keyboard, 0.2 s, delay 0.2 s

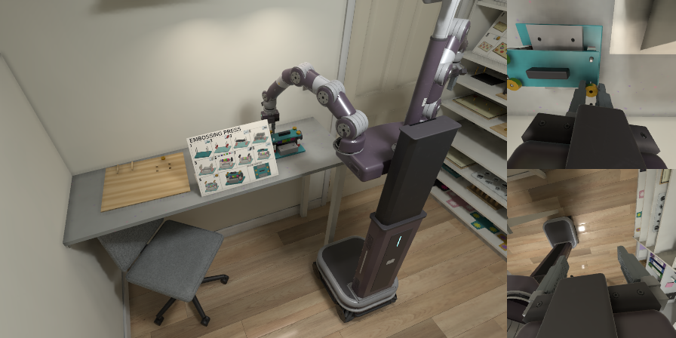R 935 765 1475, 1 100 0, 94 -1 34, 94. L 45 965 1462, 0 100 0, -99 0 -17, 22. Base. Camera 1094, -3 65 76, 100 5 0

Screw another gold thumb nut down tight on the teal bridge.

L> f1 x22
